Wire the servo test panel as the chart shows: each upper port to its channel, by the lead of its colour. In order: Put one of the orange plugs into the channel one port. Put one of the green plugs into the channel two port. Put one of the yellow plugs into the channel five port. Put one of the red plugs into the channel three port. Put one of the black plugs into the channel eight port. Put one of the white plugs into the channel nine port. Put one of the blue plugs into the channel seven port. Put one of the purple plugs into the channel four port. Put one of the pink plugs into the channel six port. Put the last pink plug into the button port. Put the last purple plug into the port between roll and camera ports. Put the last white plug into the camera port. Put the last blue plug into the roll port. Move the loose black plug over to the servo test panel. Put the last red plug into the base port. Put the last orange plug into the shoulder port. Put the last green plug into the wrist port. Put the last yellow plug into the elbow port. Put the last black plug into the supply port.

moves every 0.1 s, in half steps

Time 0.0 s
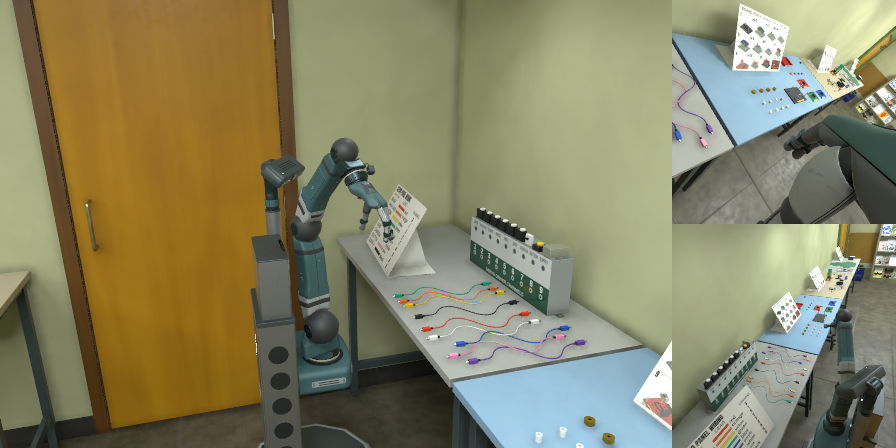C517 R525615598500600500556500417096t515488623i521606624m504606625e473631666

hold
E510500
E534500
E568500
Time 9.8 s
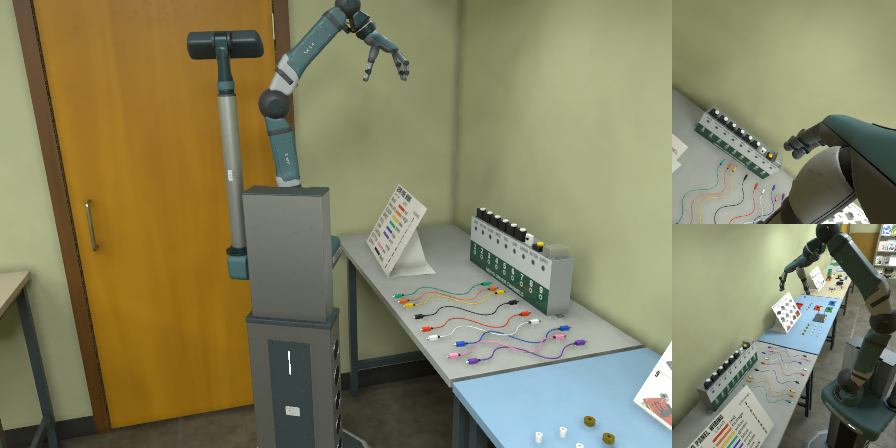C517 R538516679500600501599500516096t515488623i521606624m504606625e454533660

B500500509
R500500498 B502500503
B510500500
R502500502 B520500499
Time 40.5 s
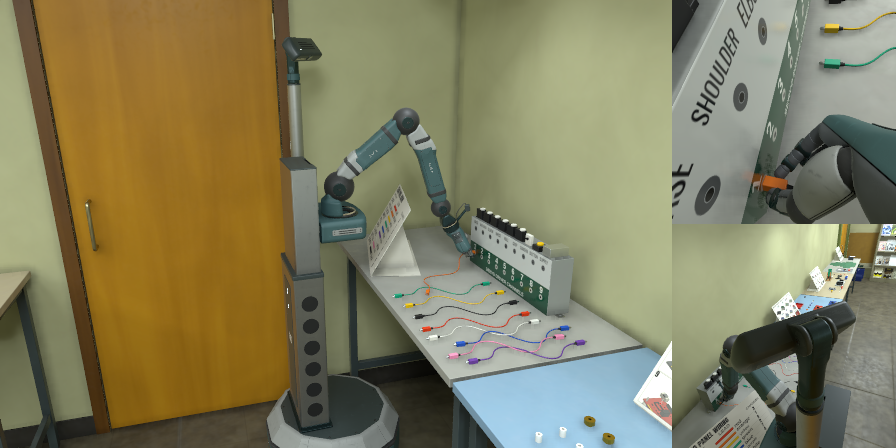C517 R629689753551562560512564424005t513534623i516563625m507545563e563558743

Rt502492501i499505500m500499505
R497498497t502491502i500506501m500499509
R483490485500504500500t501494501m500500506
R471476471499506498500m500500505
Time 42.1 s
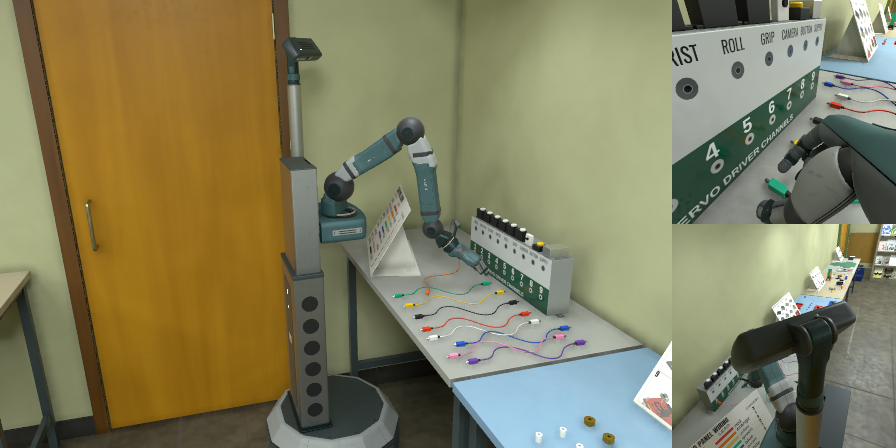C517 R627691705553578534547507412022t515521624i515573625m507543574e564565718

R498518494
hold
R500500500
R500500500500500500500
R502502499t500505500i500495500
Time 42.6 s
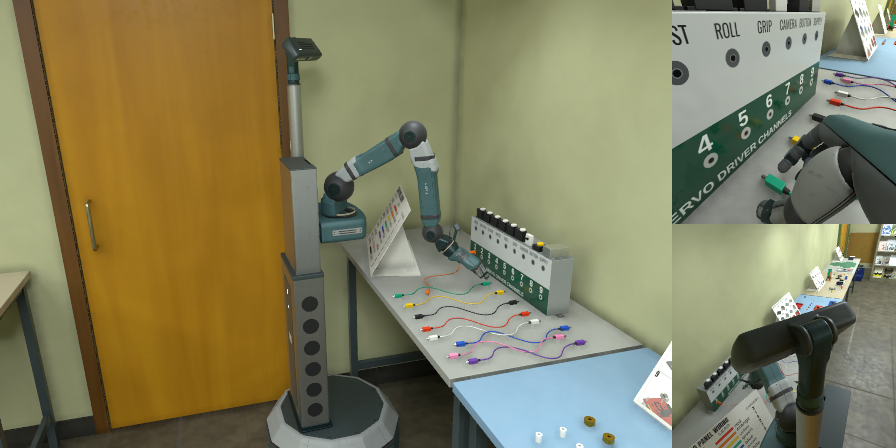C517 R627694704553578534547506412022t515521624i515573625m507543574e565567717

R506510493502504495500
R510520487505508491500t500505500i500495500
R509528486506508493500t500504500i500495500
R507528491504506494500t500505499i500494499
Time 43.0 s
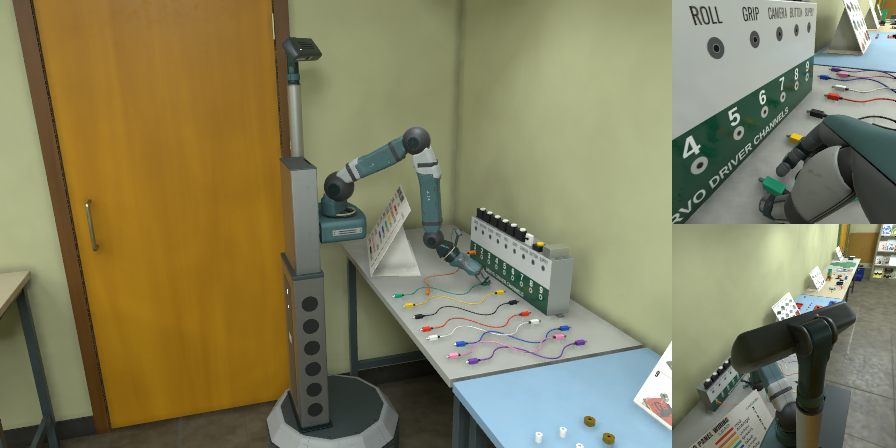C517 R629698702559574533543507410013t515527624i515567625m507543574e568572715

R502522495t501518495i502482495m500500498
R501516497t501507498i501493498m499500500
Rt502518494i503483494m500500498
Rt500504499i500496499m500500501
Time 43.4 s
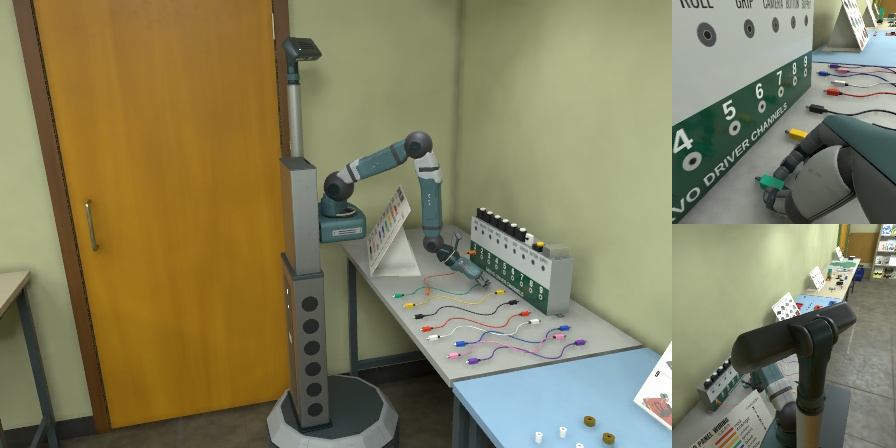C517 R629701701560573533542507410000t516535622i517557623m506543572e570576714

R500504500500500500500t501518494i502484494m500500498
Rt503530485i505472485m500500497
Rt504532484i506471484
Rt504533483i506470483m500500497
Rm500500497
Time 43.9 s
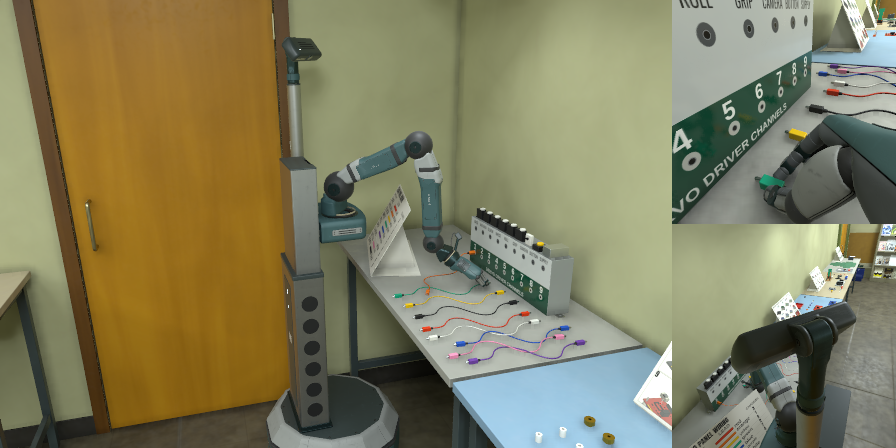C517 R629701701560573533542507409000t516536623i517556623m506543569e570576714

Rm500500497
Rm500500497
R501500502
R499492503m500500497
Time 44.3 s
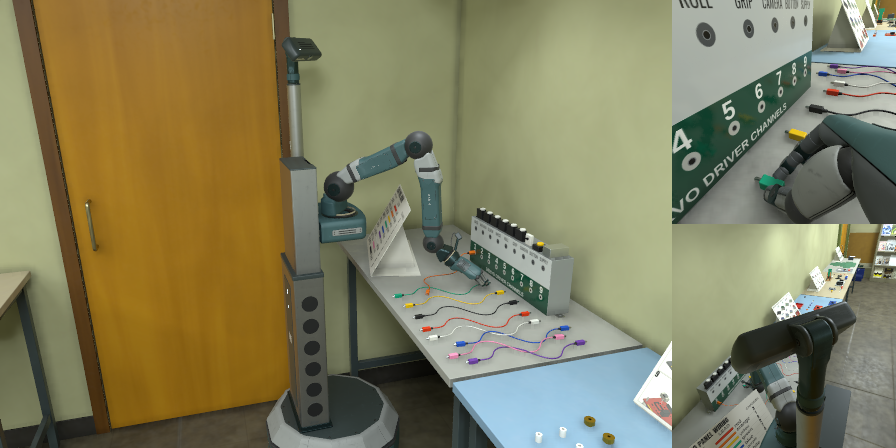C517 R629701701560573533542507409000t516536622i517557623m507544566e570576714

R499482503
R499470507503500501500
R496464512507500508500m500501498
R493460525516504519500
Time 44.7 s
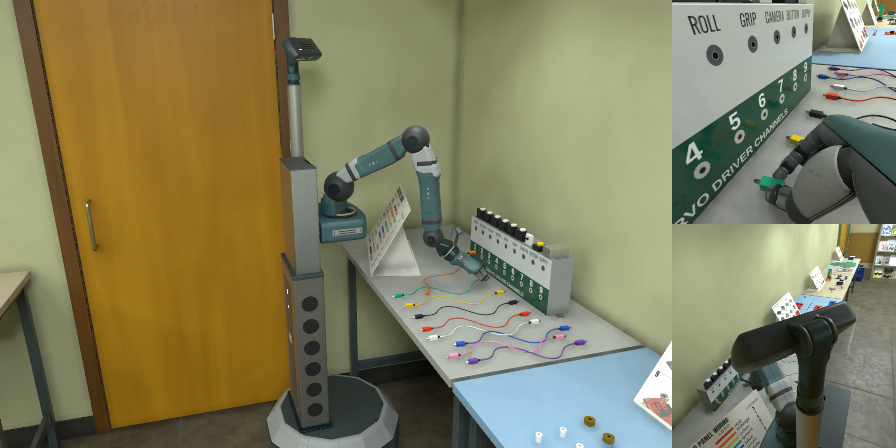C517 R629695703558574535541510410000t515537622i517557623m507544564e567570716

R490460534525508531500
R484468545532512541500
R479474556535516544500
R474482571533522539500
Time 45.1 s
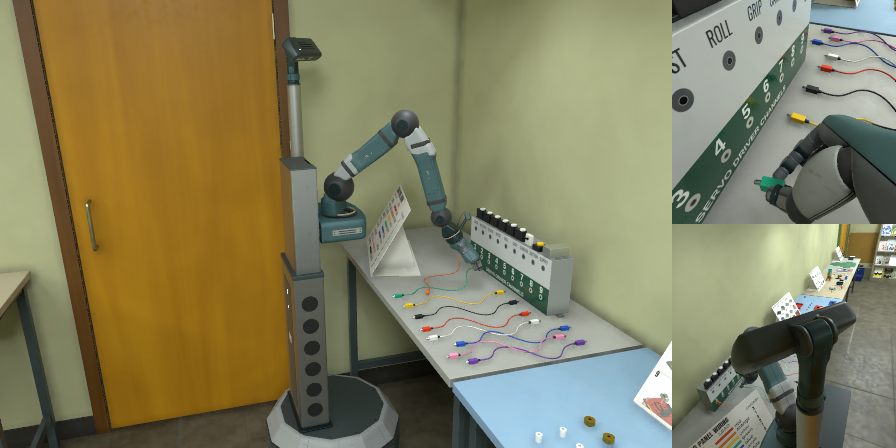C517 R625688713541578548526540412000t514537622i517557624m507545562e558557723

R471492583530526527500
R471502594525528503500
R480508594518524480500
R506510573513514473500
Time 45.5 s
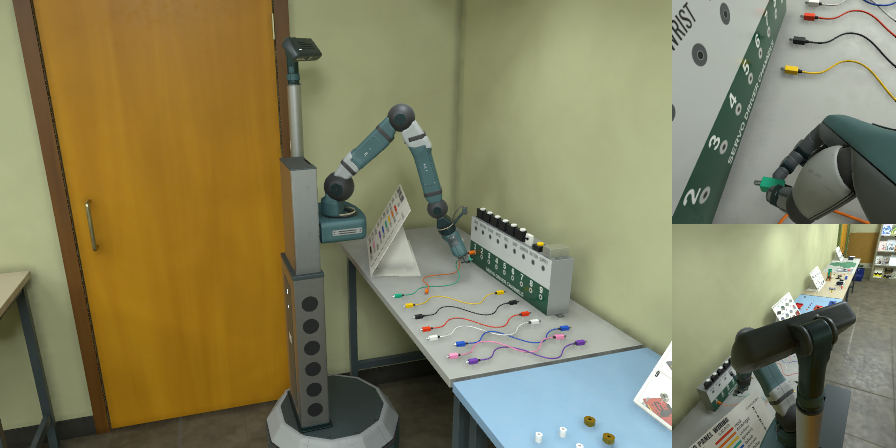C517 R619687731549569553509557418000t514537622i517557624m507545562e557554732

R532510548509508479500
R537508528506502489500
R527504515t508531484i506469482
R514500507
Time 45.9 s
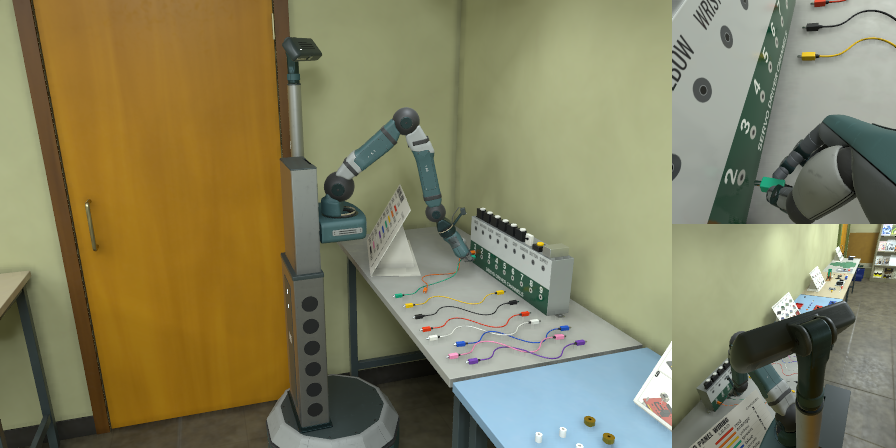C517 R626689738557562555512559420000t514537622i517557624m507545562e562558736

hold
hold
hold
hold
hold
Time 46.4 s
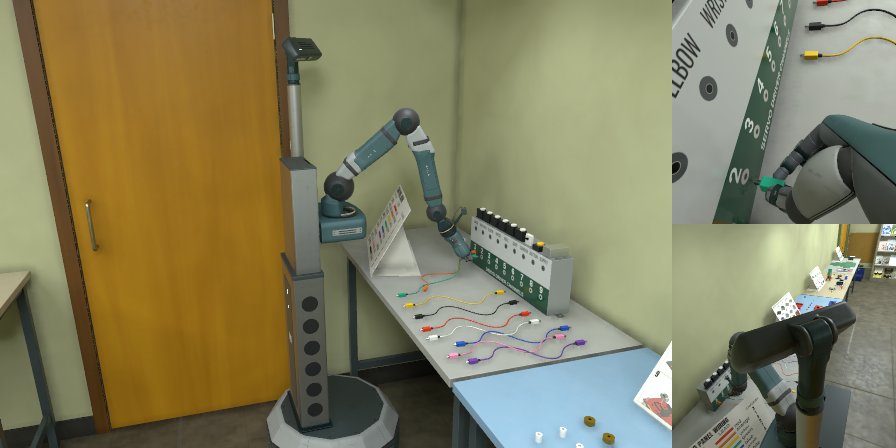C517 R627689739557562555512559420000t515537622i516557623m507545562e562558736

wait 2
R506502498499500498500
R512504497
R514502499502502499500
R511500500
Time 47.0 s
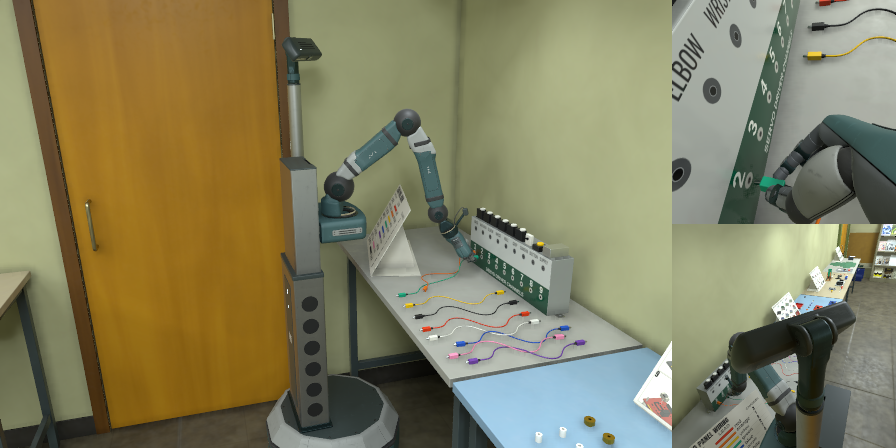C517 R629689738558561555512559421000t515537622i516557623m507545562e563559736

R510500503
R512500502
R512500504
R511500506
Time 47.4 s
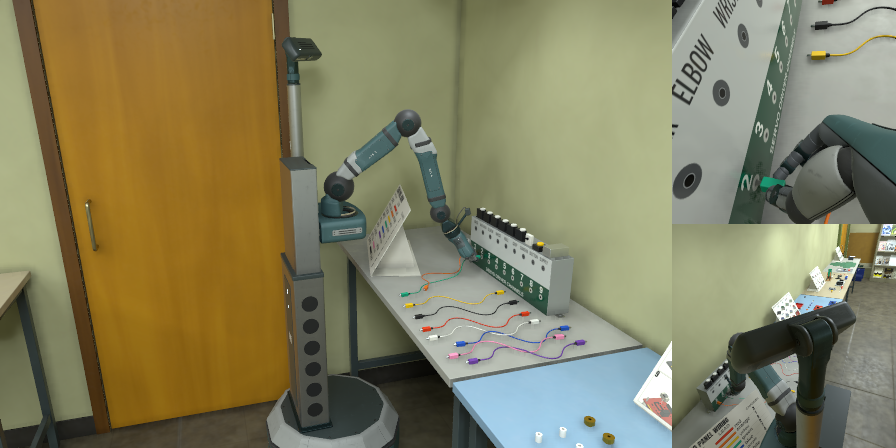C517 R631689739558561555512560421000t514537622i516557623m507545562e563559736

R513500506
R516500507
R514500507
R514498509502500499500
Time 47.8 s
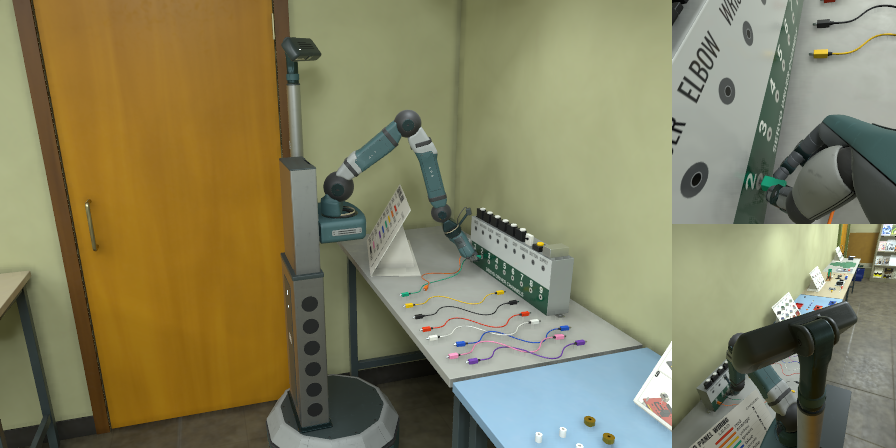C517 R631689739557561555512560421000t514537622i516557623m507545562e564560737

R514496509
R514496509
R516498509t506531484
R517500504
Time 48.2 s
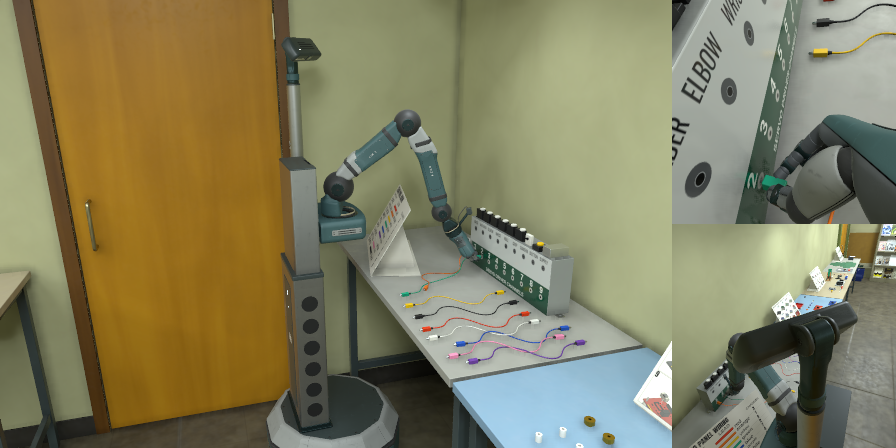C517 R631689740557561555511561421000t514538622i516558624m507545562e563560737

R518502501499498496500
R518504501
R515502505
hold
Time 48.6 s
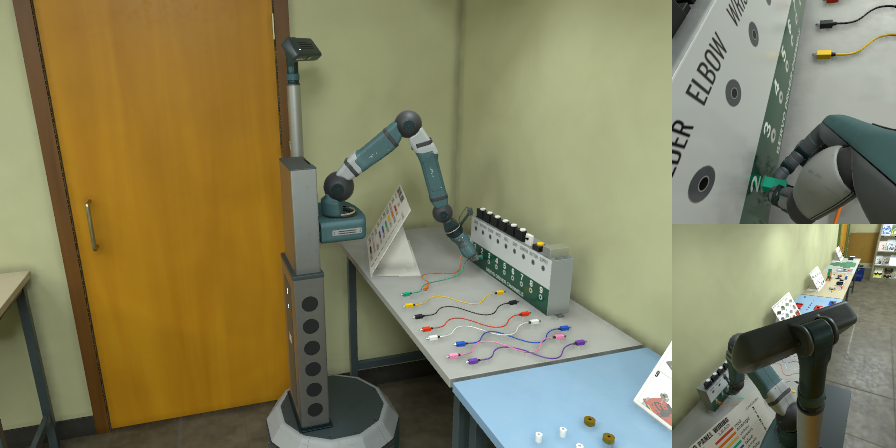C517 R633689739557561555512560421000t512538622i516558624m507545562e564560737

hold
R508500503500500500500t506523490i505475488
R503500501t502508497i502491497
R503500501t500499500i500501500
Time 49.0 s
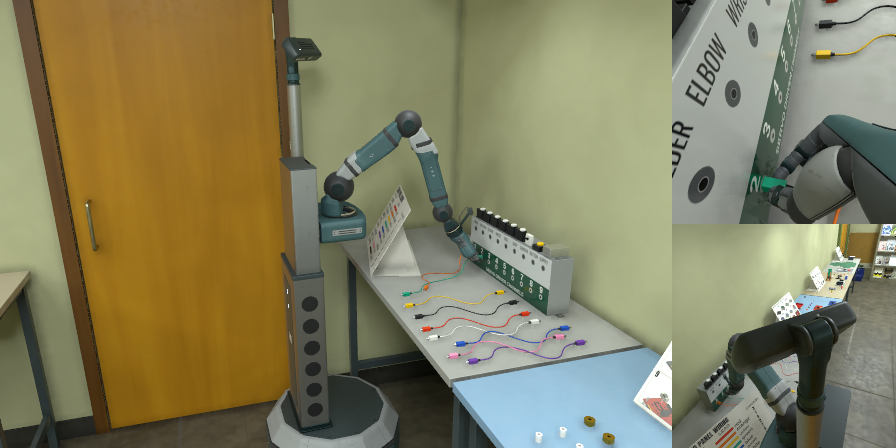C517 R633689739557561555512560421000t512537622i516558624m507545562e564560737

Rt500497500i500503500
Rt500495500i500505500
Ri500503500
R497500497500502500500t500492501i499506501m500500502
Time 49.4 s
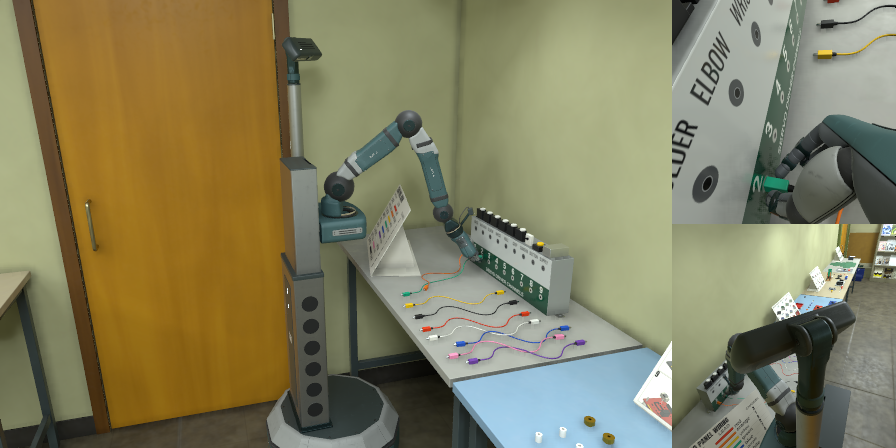C517 R633689739558561555512560421006t512533622i516563624m507545562e564560737

R482492488500504500500t501490502i499507501m500499506
R469482471499506498500t502490502i499507501
R468476446493504494500i500505500m500500506
R475478422487502490500t502496501m500500506
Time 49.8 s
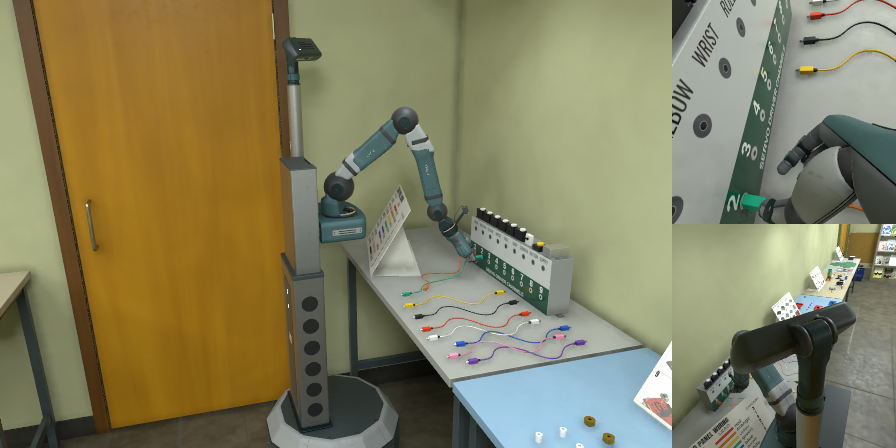C517 R627685730561560551511557419020t514522624i515571625m507544569e560557733

R494486405480498487500i500502500m500500505
R511496399473492485500m500500504
R519500396467490483500
R519502397463488483500
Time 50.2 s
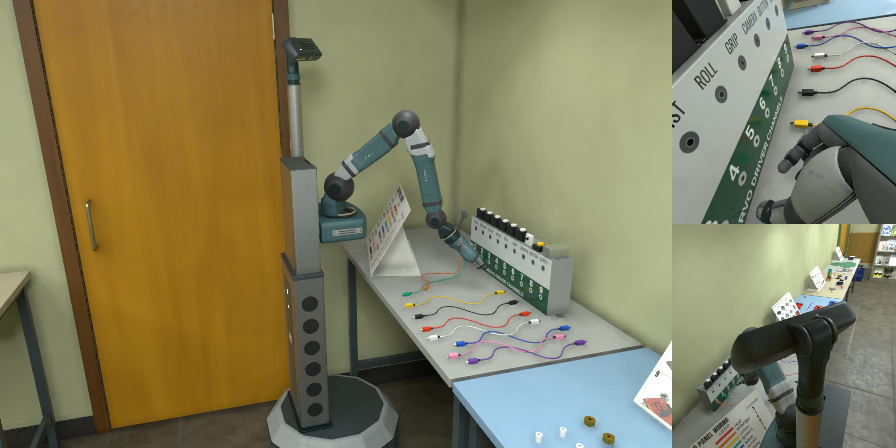C517 R630684709566563542522537410022t515521625i515572625m507544574e560558723

R519504396462490485500
R519510397463492489500
R516524412468494491500
R512536433476498494500
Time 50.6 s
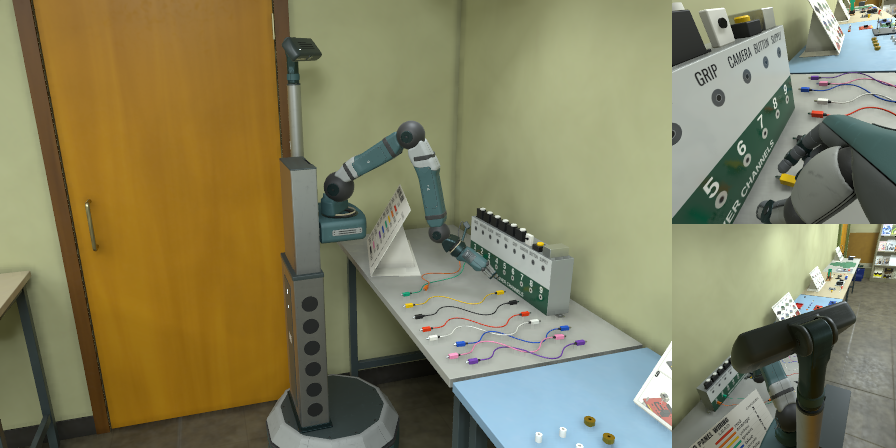C517 R634688689568567529530511405022t515521625i515572625m507544574e563567712

R505538459488500496500
R501532480
R500518494
R499506498
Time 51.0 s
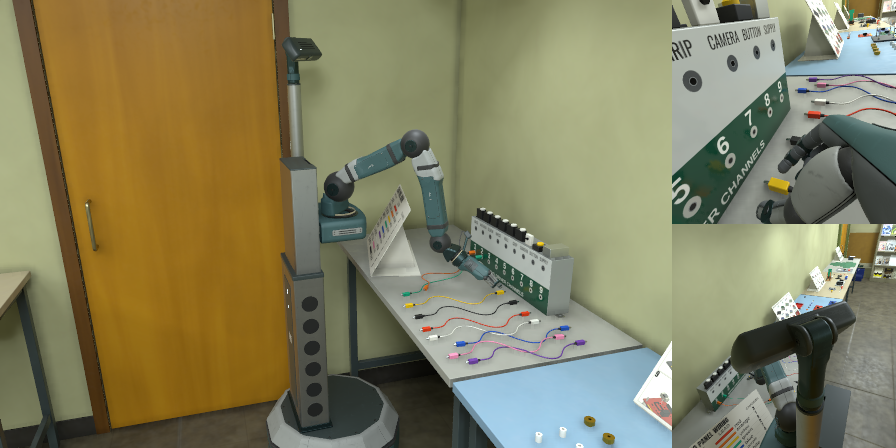C517 R635694685569567527530508405022t515521625i515572625m507544574e566574709

hold
R499500498
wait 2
R503510492497500497500t500506500i500496500
R507520484493500494500
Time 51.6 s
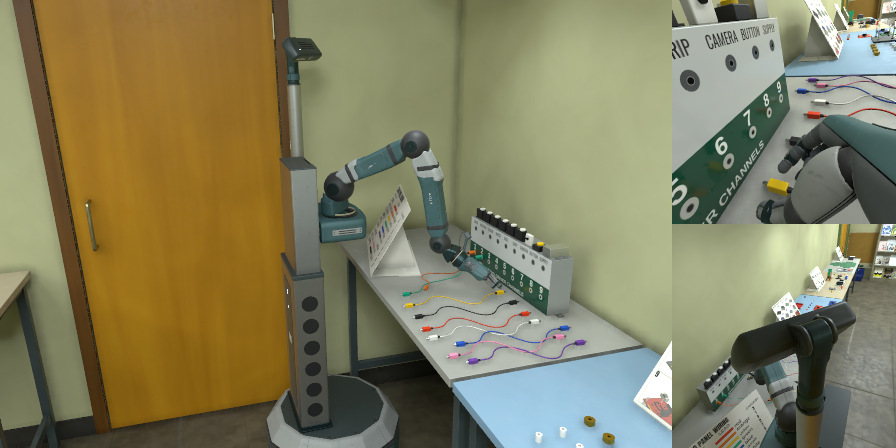C517 R635695684570567526530506405021t515522625i515572625m507544574e567575708

R509526486495500493500t500506500i500496500
R506526489496500495500t500505500i500496500
R501522493t500505500i500496500
R499516498i500496500
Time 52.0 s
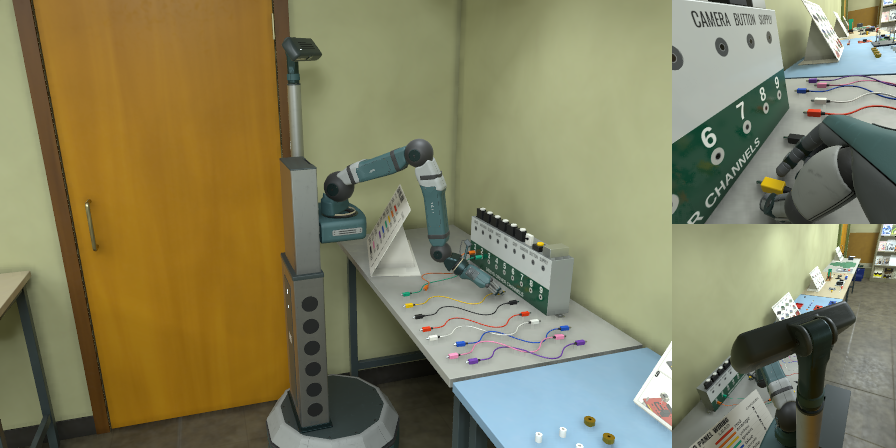C517 R636700682572566524530502405011t515529625i515567625m507544574e570582706

R499508498t500502500i500496500
Rt500510497i501491498m500500499
Rt502524491i503478492m500500497
Rt503534484i505468484
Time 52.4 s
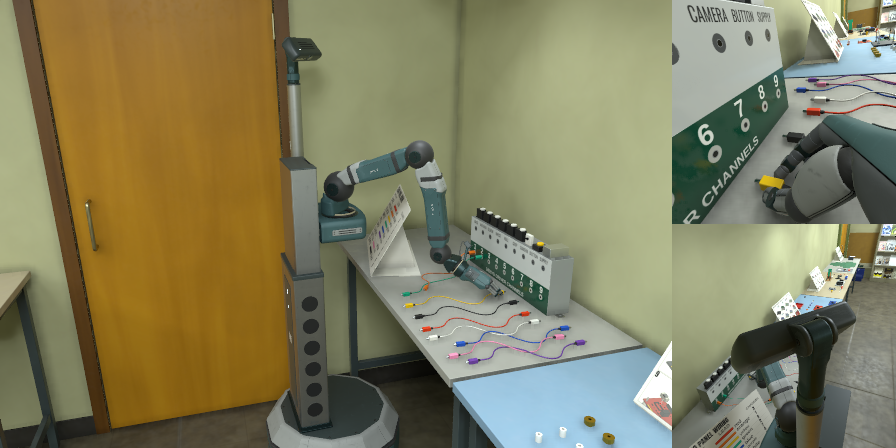C517 R636701682572565524530502405000t516537623i516559624m507544573e570583705

Rt503533482i506468482m500500497
Rt504532483m500500497
Rt503528486i505471485m500500497
Rt504530484i506468482m500500497
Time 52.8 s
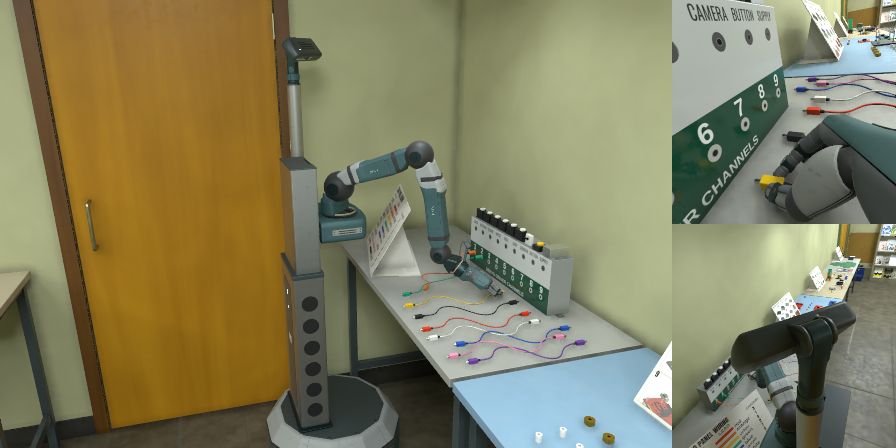C517 R636701682572565524530502405000t516539622i517559624m507544569e570583705

Rm500500497
Rt504531483m500500497
R498500501m500500497
R498494501
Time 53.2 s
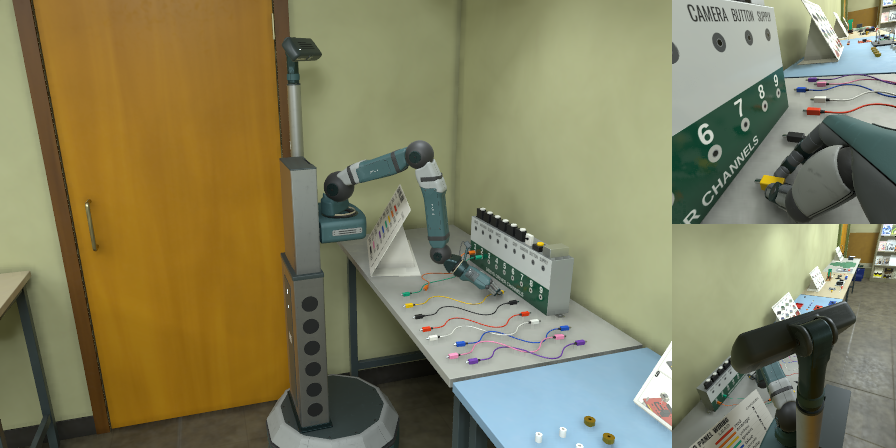C517 R636701682572565524530502405000t516539622i516559624m507544566e570583705

R498486501m500501497
R499472503502500499500t503525488i505473487
R495462509504502500500t502518492i504480491m500500497
R482464525517506504500t501511496i502487495m500501498
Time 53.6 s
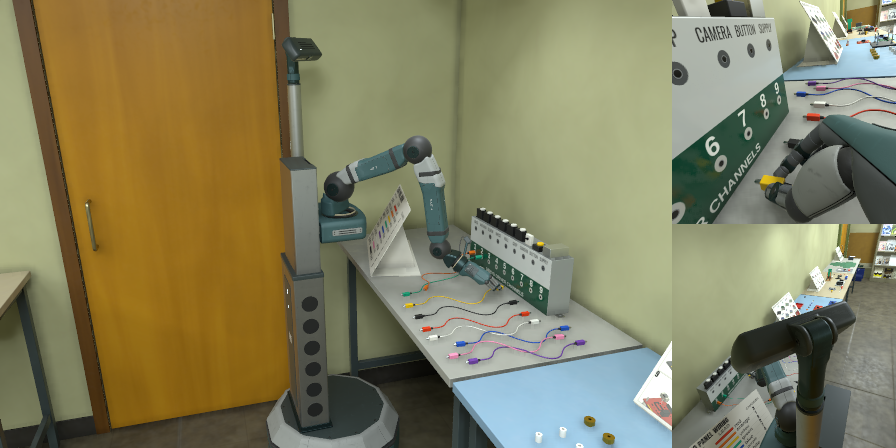C517 R636695683572565524529504404000t516539622i518559624m507545563e568577707

R471470542526510507500
R471474557537514511500t502513495i499484493m500501500
R478480565542516513500t503518493i502481492
R507490549533512513500t504522491i504478490m500500501
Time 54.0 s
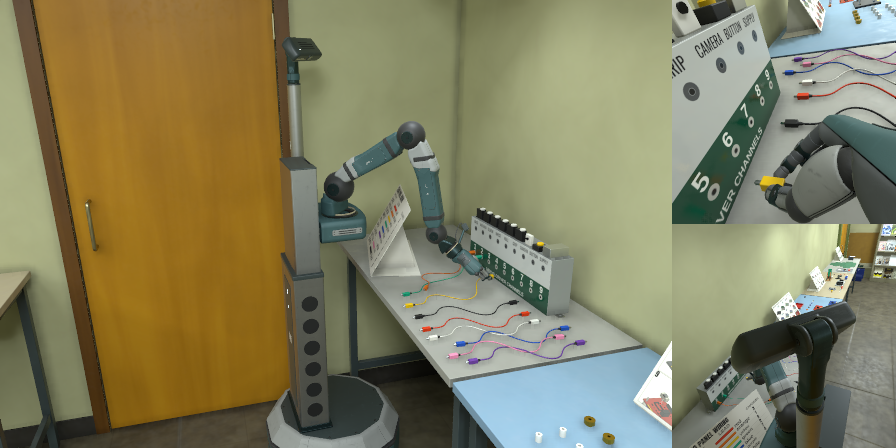C517 R630689694570562534518530406000t515538623i516559624m507546561e563566713

R533498530519506510500t504525488i505474487
R539502517509500505500t505528486i506471485
R528502510503498503500t504522490i505477489
R515500505t503515494i503483493m500500499
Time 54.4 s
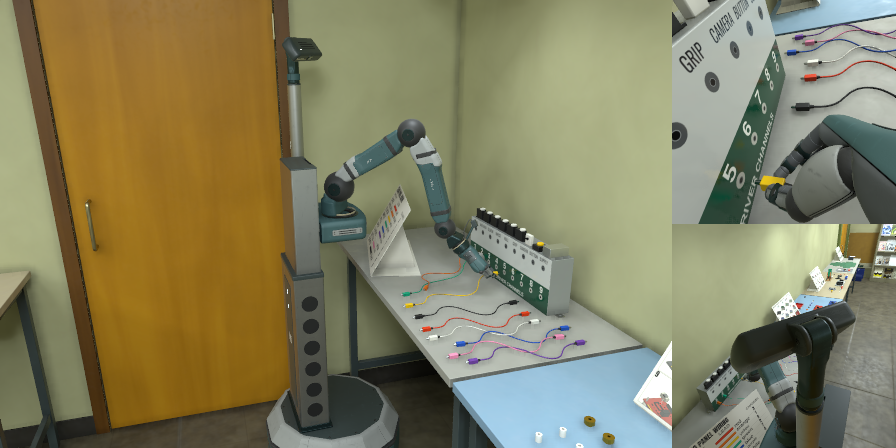C517 R636690699568562538515539409000t516538623i516559624m507546562e564566717

R505500502t502511496i502487495
Rm499500500
hold
hold
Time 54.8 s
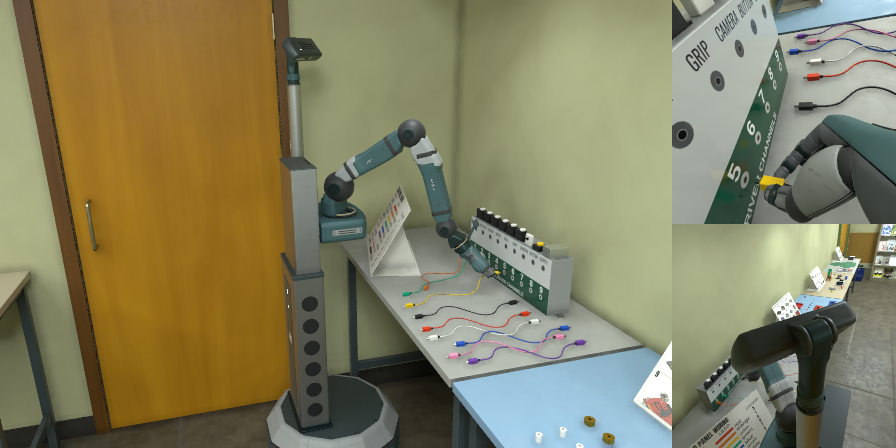C517 R637690699568562538515539409000t516537623i516559624m506545562e564566717

R505498502t502514495i503486495m500500501
R510496503502500499500
R512498502
R512500502
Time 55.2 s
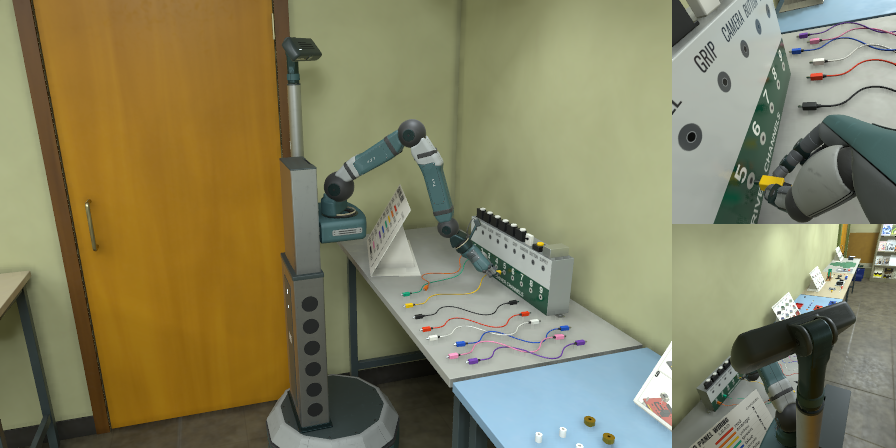C517 R639689699568562539515540410000t516538623i517559624m506545562e565566717

R512500502
R512500502503500501500
R510502503
R512500504t503517494i502481493
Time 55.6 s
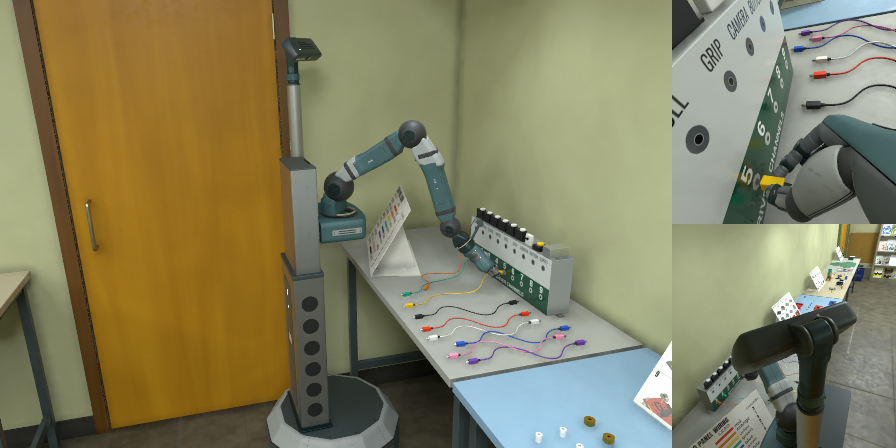C517 R640689700568562539515541410000t516538623i517559624m506545562e565567718

R514500507t504521491i503478490
R516500509502500499500t505524489i504474487
R516500507t505527487i506471485
R516500507t506530484i507468482
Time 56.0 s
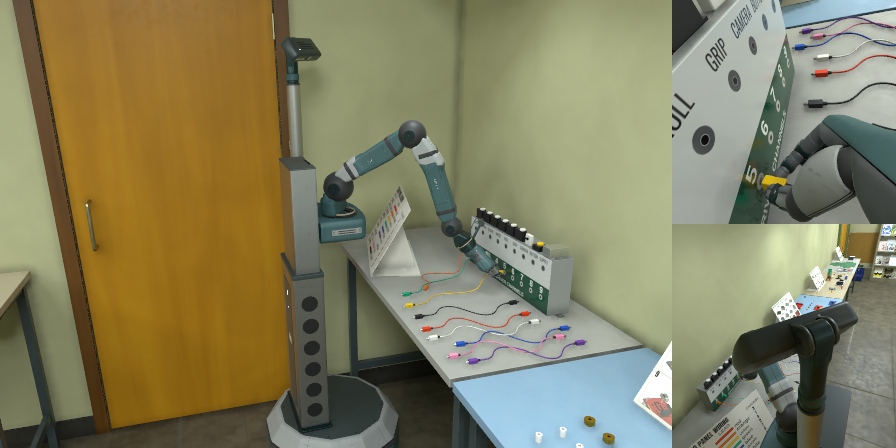C517 R641689700568562540514542411000t515539623i516559624m506545562e565567718

R514500509500498500500t506532483i507467481
R515498511
R516500509
R517502504t505532483
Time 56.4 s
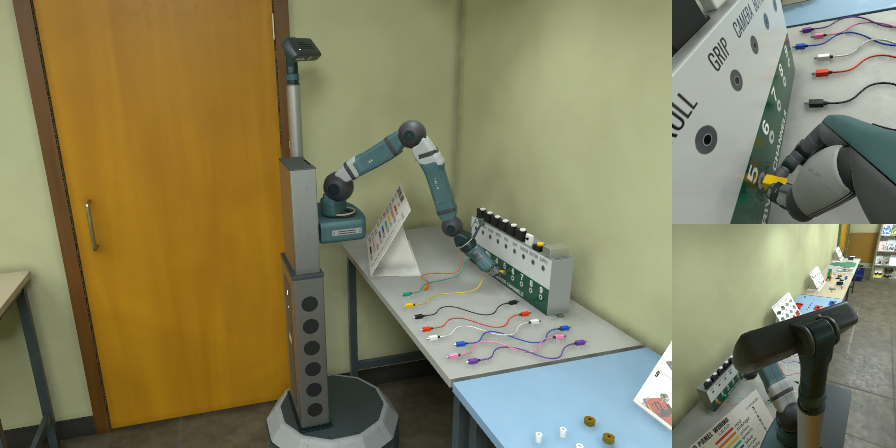C517 R642689700567562540514543411000t515540622i516559624m506545562e565567718

R518502501
R518502501
R514502503
R513500506
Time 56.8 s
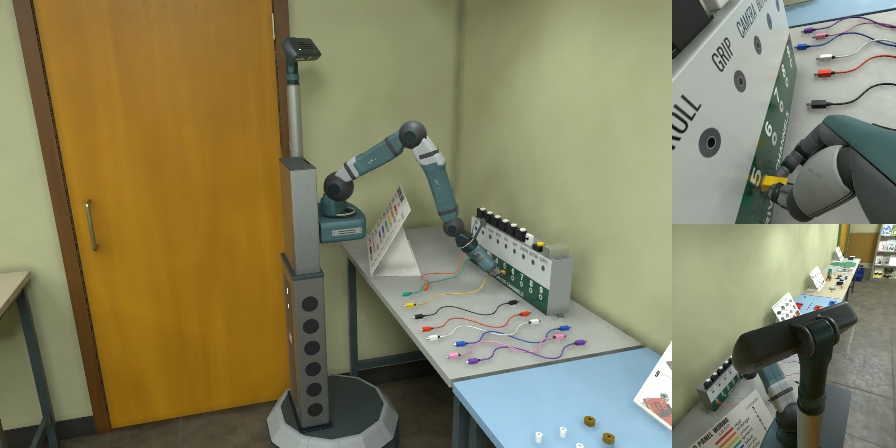C517 R643689700567562540514542411000t514540622i516559624m506545562e566567718

hold
hold
R507500501499500498500t503517493i503482493
R503502501t501500500i500499500
R503502501t500498500i500502500
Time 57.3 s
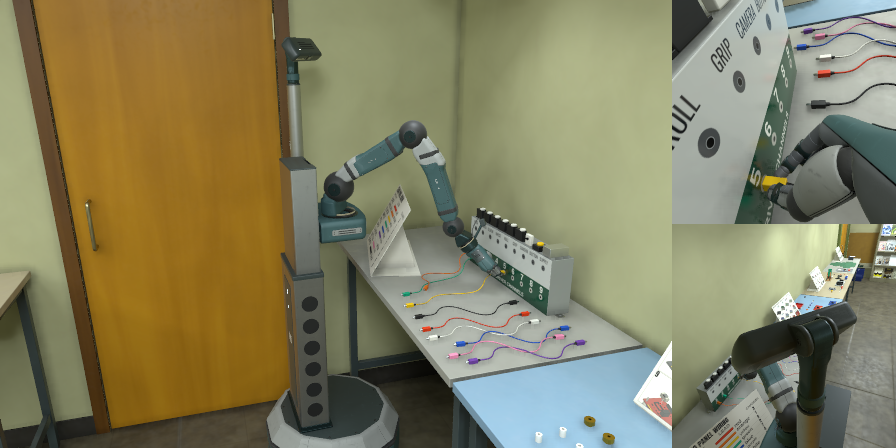C517 R643689700568562540514542410000t514539622i516560624m506545562e566567718

R503502501500500500500t500496500i500504500
Rt500490500i500506500m500500502
Rt501488501i500508500m500498506
R500498500t501491502i499504501m500499504
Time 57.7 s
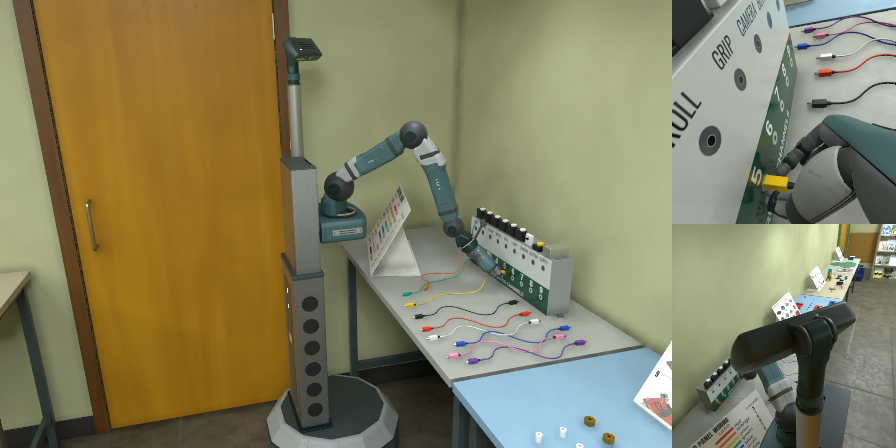C517 R643690700568562540514542411011t514530623i516567625m506545565e566567718

R497496497t501491502i499506501m500498508
R480488488500504500500t501494501i500504501m500500506
R465480473500506500500i500503500
R464478443494506500500m500500502
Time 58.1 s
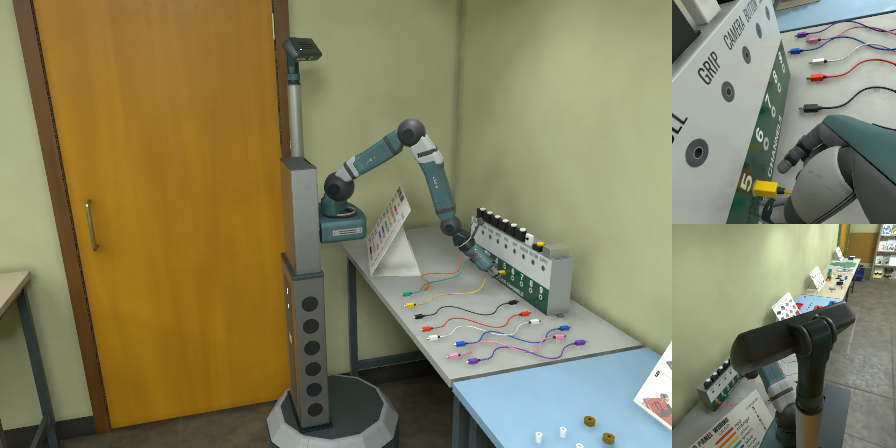C517 R639687697569562538512542410021t515522624i515573626m506544572e563564717

R474480418487504499500m500500502
R496488403480500499500
R512494396475494501500
R518498394471490503500
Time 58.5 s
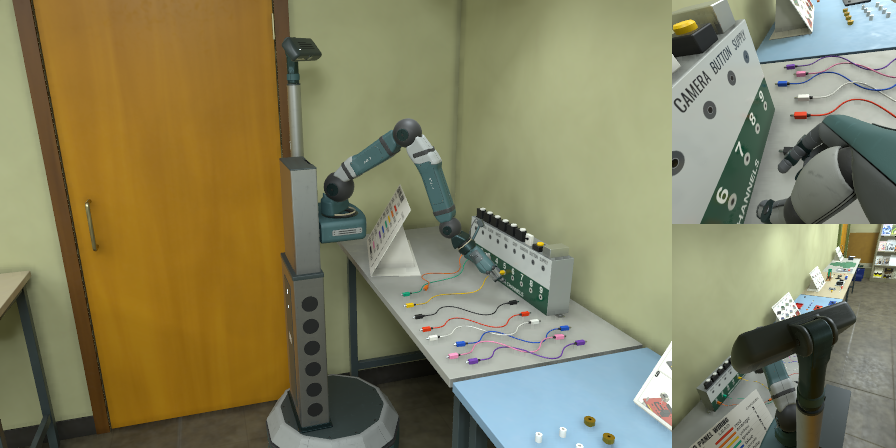C517 R638684677569567529513529405022t515521624i515573625m506543574e560565709

R517500392469490504500
R517504392472490505500
R517510396474492504500
R514524410477494503500
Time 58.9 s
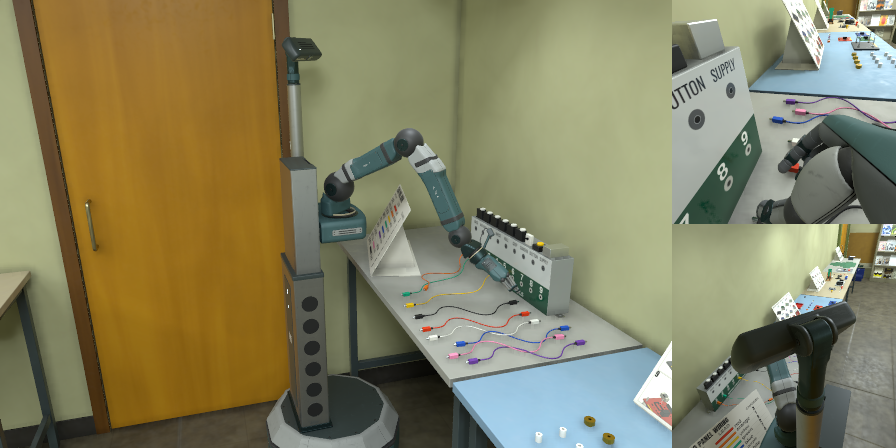C517 R642686654564574519519509402022t515521624i515573625m506543574e560573699

R509534430484496502500
R504536457490498502500
R501532480
R498518494
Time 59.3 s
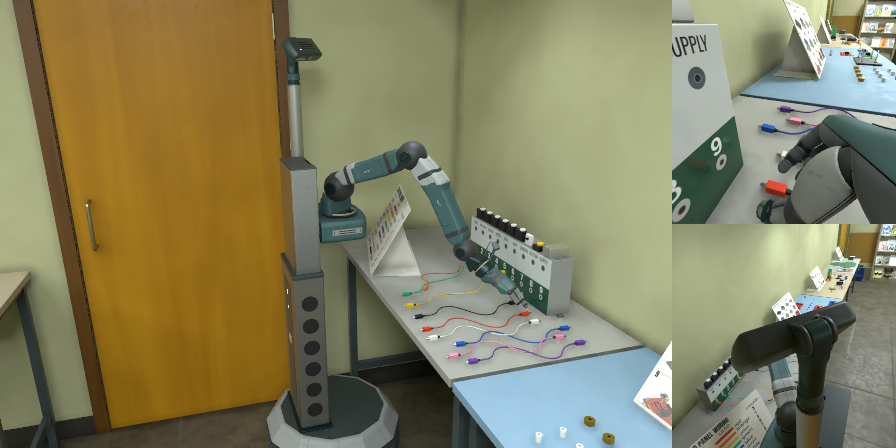C517 R643693644562577515521501402022t515521624i515573625m506543574e562582694

hold
hold
hold
R504510490501502497500t500505500i500495500
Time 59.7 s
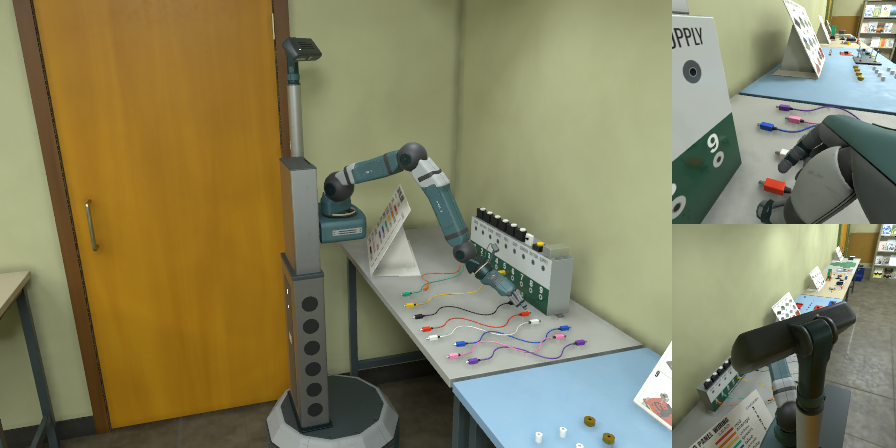C517 R643694644563577514521501402022t515521624i515573625m506543574e562582694

R508522482502506495500
R507528484501506493500t500505500i500495500
R504526488500504494500t500504500i500495500
R501520493t500504500i500495500
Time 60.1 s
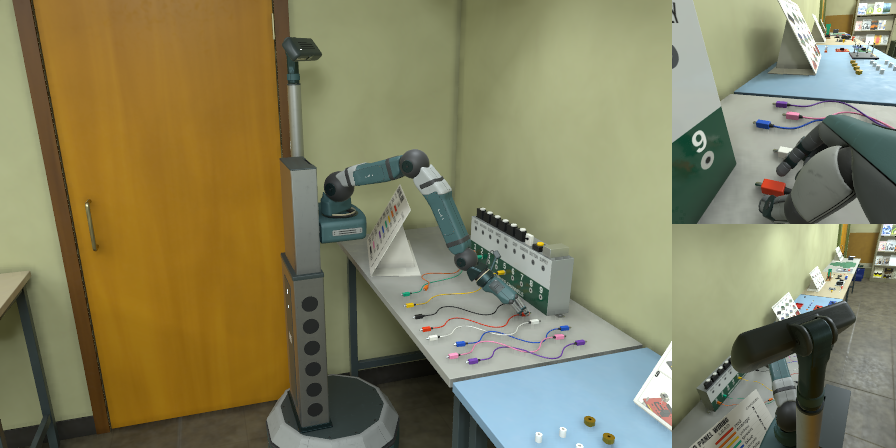C517 R645699641566574513518501402014t515527624i515567625m506543574e564588692

R499516498t500504500i500495500
R499508498t500505499i500495499
Rt501519494i503481493m500500498
Rt503531487i506470486m500500497
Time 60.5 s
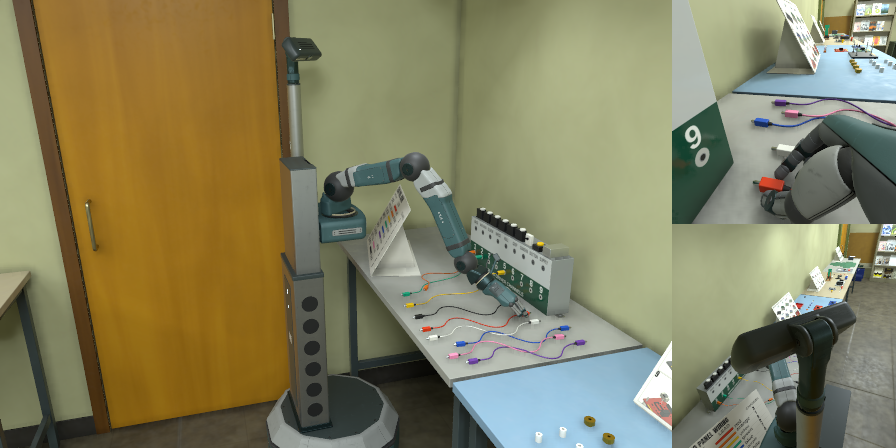C517 R645700640567573512517501402003t516534623i516559624m506543574e564590691

Rt503531485i506470484m500500497
Rt503532483i506470483m500500497
Rm500500497
Rt503532484i507469483m500500497
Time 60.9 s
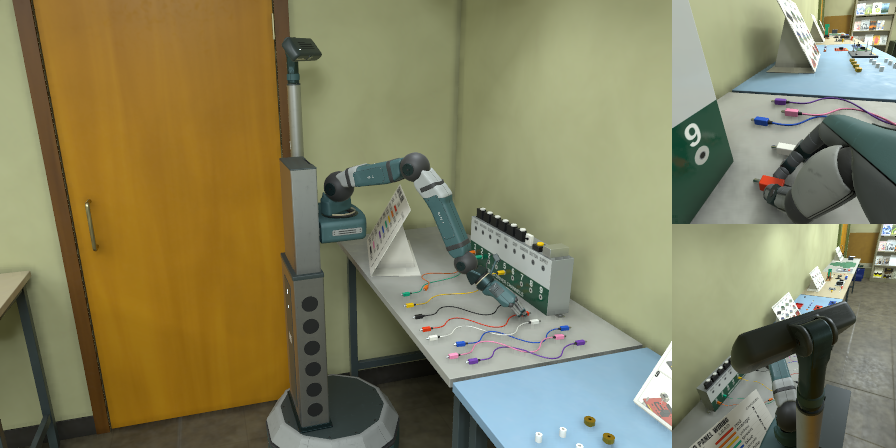C517 R645701640567573512517501402000t517537622i517557623m506544570e564590691

Rm500500497
hold
Rt503532483i507469482m500500497
R500502500
R498494501
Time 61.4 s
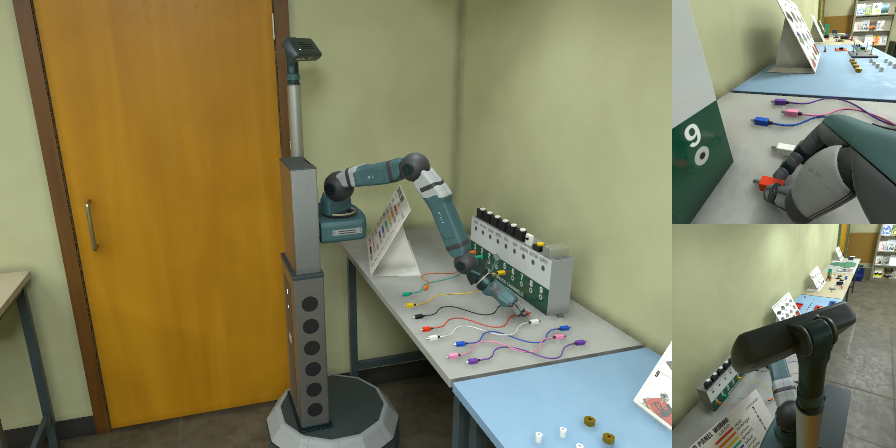C517 R645700640567573512517501402000t517537623i516557624m507544566e564590691

R496482501m500500497
R494464500503502501500t502526488i505474487
R489448500506502504500t501519492i504480491m500500497
R480426499513504510500t500512496i502487495m500501498
